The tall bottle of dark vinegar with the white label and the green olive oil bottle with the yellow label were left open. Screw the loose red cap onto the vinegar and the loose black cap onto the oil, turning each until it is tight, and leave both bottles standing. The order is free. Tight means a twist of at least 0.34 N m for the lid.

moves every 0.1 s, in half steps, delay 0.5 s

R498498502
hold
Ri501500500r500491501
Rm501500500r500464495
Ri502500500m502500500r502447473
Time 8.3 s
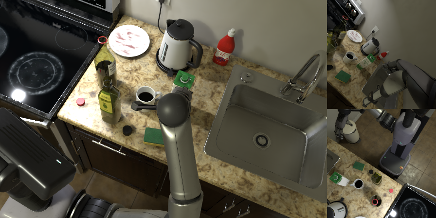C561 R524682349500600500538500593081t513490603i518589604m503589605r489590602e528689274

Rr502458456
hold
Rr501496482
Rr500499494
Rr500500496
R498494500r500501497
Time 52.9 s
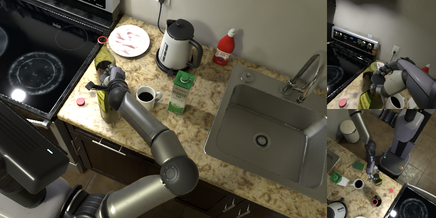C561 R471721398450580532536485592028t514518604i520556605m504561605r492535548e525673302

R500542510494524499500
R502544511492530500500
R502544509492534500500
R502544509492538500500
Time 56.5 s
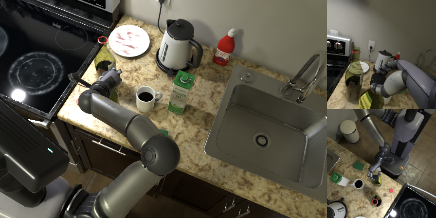C561 R471722400474578557578483560032t515520603i522560605m504568606r492536547e514666311

Rt499497501i497507500m501501499
R498502502i497505499r500500502
R499500504498498502500m501498499
R499498506498492502500i497502500m502496500
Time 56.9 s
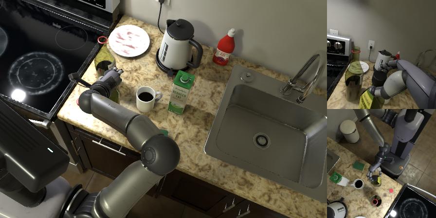C561 R471722400474578557578483560054t514509604i522572605m505579606r492534551e514666311

R500498510496484501500i498501500m502495500
R500498510496468501500i499500500m501495500
R502500509496454501500i499500500m501495501
R503502507494438501500i499500500
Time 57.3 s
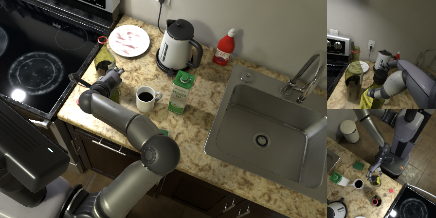C561 R471722400474578556578483560062t513505605i520577605m505583604r492534555e514666311

R503502505494428501500m500496501
R503500505494426501500i500498500e546536477
R501496504496432501500t500502500i502495501m499496500
R499494506500444502500t500503500m499495500
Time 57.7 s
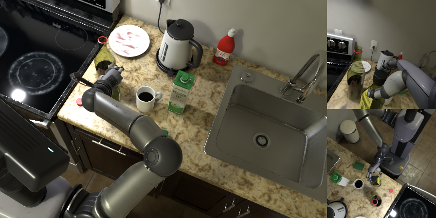C561 R471722401467579552571485568060t512505605i519576605m506580604r492534555e518669309

R499494506500458500500i501496500
R499496504502474500500t500507500i500496500m500496500
Rt500501500i500499500m500499500
Rt501510499i500495500m500494499r500500499
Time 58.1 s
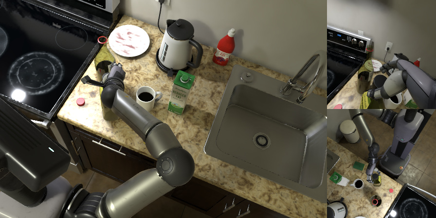C561 R471723401451581533542489590058t512505605i518575605m506575605r492534555e525674305

Rt500498500i500501500m500501500r500500501
R496498499r500500501
Rt500495500
Rt500499500i500499500m500499500
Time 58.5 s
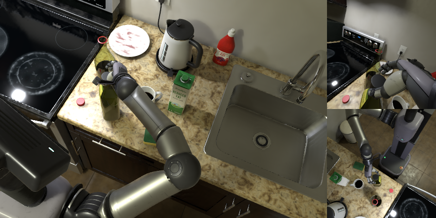C561 R471722401445581521521489597047t513510605i520570606m505570605r492534555e528679305

R496494499500500498500i500499500m500499500
R496492497503500496500t500501500
R496492499
R496494499
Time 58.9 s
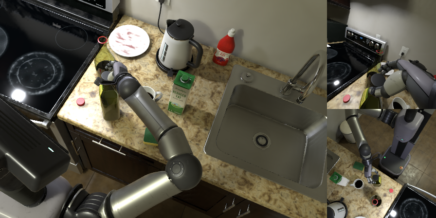C561 R471722401444581521520489597047t513510605i520569606m505569605r492534556e529679305

hold
R496498499
Rt500504500i500496500m500495500
hold
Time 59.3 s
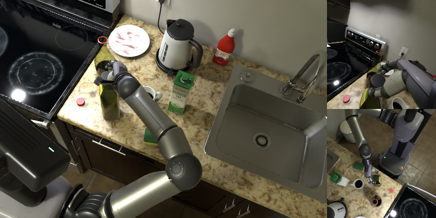C561 R471721401445581521520488597048t513509605i520569606m505569605r492534556e528678305

Rt500504500i500495500m500495500
Rt500504500i500495500m500495500
Rt500504500i500494500m500495500
Rt500499500i500494500m500495500
